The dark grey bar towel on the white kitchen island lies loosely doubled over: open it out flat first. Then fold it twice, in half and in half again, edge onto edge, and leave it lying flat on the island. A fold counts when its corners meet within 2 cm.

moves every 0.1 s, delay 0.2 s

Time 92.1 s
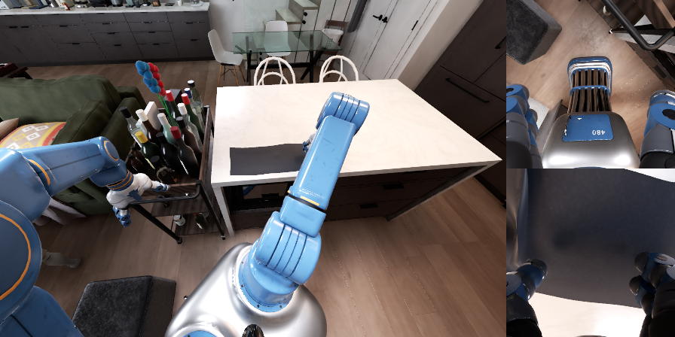C552 R584655402502600500401502490083t500446616i515551618m485552617e557563340 L416622310500600500563500577115t500572616i515429617m485429617e448530250

R517482493t500505500i500497500m500497500
R518483491i500497500m500497500
R518483491t500505500i500495500m500495500
R517483491t500505500m500495500
R515485492t500503500i500498500m500498500
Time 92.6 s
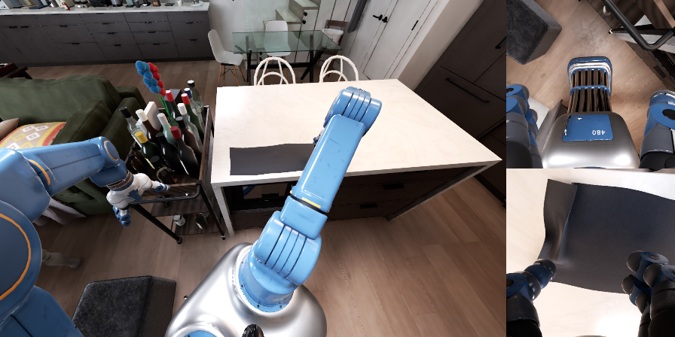C552 R594645399502600500401502490068t500454616i515544618m485545617e560560336 L416622310500600500563500577115t500572616i515429617m485429617e448530250

R512488494t500501500
Rt500502500i500498500m500498500
R501499499t500505499i500495499m500496499
Rt500501500i500499500m500499500
Rm500499500
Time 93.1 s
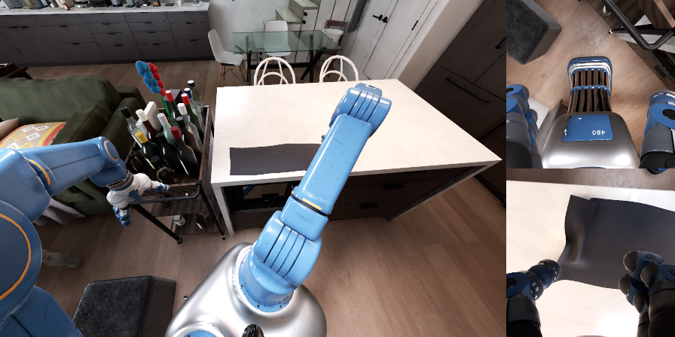C552 R599640396502600500401502490062t500457616i515541618m485542618e562557333 L416622310500600500563500577115t500572616i515429617m485429617e448530250

R499502498t500503500i500497500m500497500
R496510494500499500500t500509500i500491500m500491500
R493519490500498499500t500512500i500488500m500488500
R490526487500498498500t500512500i500488500m500488500
R489530485501498497500t500512500i500487500m500488500
